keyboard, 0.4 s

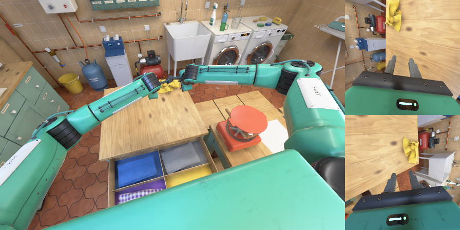R 53 523 654, -18 77 62, -22 -64 74, 36. L -120 523 593, -13 77 63, 15 64 -75, 36. Base. Camera 1604, 0 78 62, 100 0 0

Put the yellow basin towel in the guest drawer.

B 82 -50 0.1
